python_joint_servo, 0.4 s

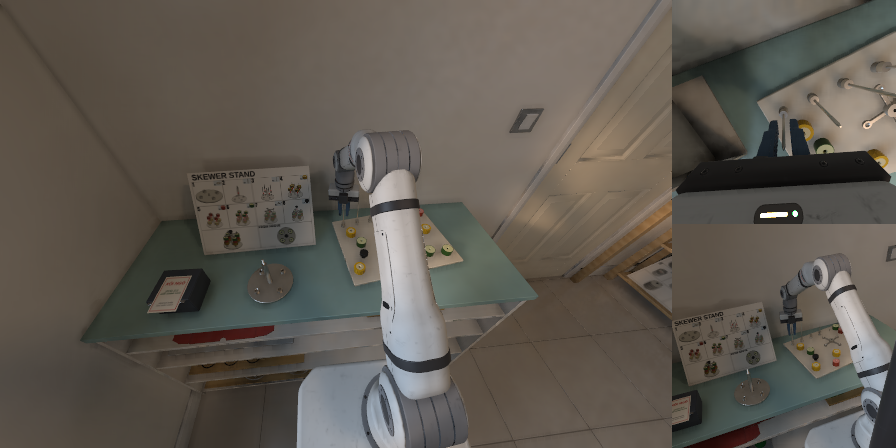R joints -5 41 82 0 57 17, 680 51 90, 0 -1 -100, -21 -98 1, 16. Torso joints 455. Base. Camera 6 143 671, 72 -6 -69, -9 -100 0
arm.servo_j([-0.084, 0.716, 1.428, -0.007, 0.999, 0.300])
arm.gripper.move(0.016)
torso.move(0.455)
base.move(0.000, 0.000, 0.000)

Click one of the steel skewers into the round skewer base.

arm.servo_j([-0.085, 0.733, 1.440, -0.007, 0.969, 0.301])
